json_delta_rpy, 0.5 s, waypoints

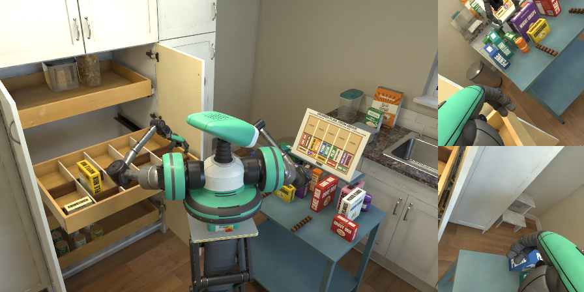R 469 -234 1133, 0 0 -100, 100 8 0, 61, tips 15 9 124, 23 85 125, 7 85 125, -10 41 66, -22 39 59. L 471 141 1129, 0 1 -100, -32 95 0, 66, tips 15 -6 124, 24 -88 125, 7 -87 125, -10 -40 66, -21 -39 59. Base. Camera -1186 275 2153, 84 -18 -50, -19 -98 4

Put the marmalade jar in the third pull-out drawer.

{"right": {"position": {"x": 0.7, "y": 1.3, "z": 0.0}, "rotation": {"roll": -0.2, "pitch": 0.1, "yaw": 0.0}, "thumb": {"thumb_x": 0.0, "thumb_y": -0.5, "thumb_z": 0.4}, "index": {"index_x": 0.0, "index_y": -0.2, "index_z": 0.0}, "middle": {"middle_x": 0.1, "middle_y": 0.5, "middle_z": -0.1}, "ring": {"ring_x": 0.0, "ring_y": 0.0, "ring_z": 0.1}, "little": {"little_x": 0.2, "little_y": 0.0, "little_z": 0.0}}, "left": {"position": {"x": 0.8, "y": 1.5, "z": -0.6}, "rotation": {"roll": -0.2, "pitch": 0.0, "yaw": 0.0}, "thumb": {"thumb_x": 0.1, "thumb_y": -0.4, "thumb_z": 0.0}, "index": {"index_x": -0.1, "index_y": -0.3, "index_z": 0.0}, "middle": {"middle_x": 0.0, "middle_y": -0.2, "middle_z": 0.0}, "ring": {"ring_x": 0.0, "ring_y": 0.0, "ring_z": 0.1}, "little": {"little_x": -0.6, "little_y": -0.1, "little_z": -0.1}}, "base": {"forward": 4.5, "left": -3.7, "turn_left": -3.4}}
